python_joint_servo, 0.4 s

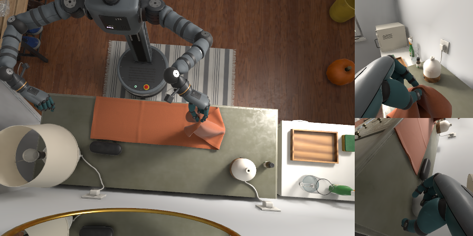R joints 78 71 -64 83 114 -64 -89, 527 -313 92, 57 -5 -82, 9 100 0, 31, tips 15 15 125, 15 78 125, 6 44 74, -10 40 66, -22 39 59. L joints 108 58 -80 91 37 -100 107, 551 410 259, 60 15 -79, -11 -96 -26, 0, tips 16 -38 123, 16 -56 124, 7 -45 63, -10 -43 56, -22 -42 51. Torso joints 753. Camera 697 312 1259, -14 1 -99, -7 100 2
right.servo_j([1.355, 1.233, -1.116, 1.449, 1.991, -1.119, -1.560])
right.gripper.move(0.031)
right.move_thumb(0.015, 0.015, 0.125)
right.move_index(0.015, 0.078, 0.125)
right.move_middle(0.006, 0.044, 0.074)
right.move_ring(-0.010, 0.040, 0.066)
right.move_little(-0.022, 0.039, 0.059)
left.servo_j([1.879, 1.019, -1.396, 1.596, 0.648, -1.745, 1.860])
left.gripper.move(0.000)
left.move_thumb(0.016, -0.038, 0.123)
left.move_index(0.016, -0.056, 0.124)
left.move_middle(0.007, -0.045, 0.063)
left.move_ring(-0.010, -0.043, 0.056)
left.move_little(-0.022, -0.042, 0.051)
torso.move(0.753)

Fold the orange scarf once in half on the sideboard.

right.servo_j([1.354, 1.234, -1.116, 1.450, 1.992, -1.117, -1.561])
right.gripper.move(0.032)
right.move_thumb(0.015, 0.014, 0.125)
right.move_middle(0.006, 0.044, 0.073)
right.move_little(-0.021, 0.040, 0.059)
left.servo_j([1.796, 0.901, -1.373, 1.716, 0.748, -1.878, 2.117])
left.move_thumb(0.016, -0.048, 0.120)
left.move_index(0.018, -0.046, 0.121)
left.move_middle(0.007, -0.044, 0.063)
left.move_ring(-0.011, -0.043, 0.056)
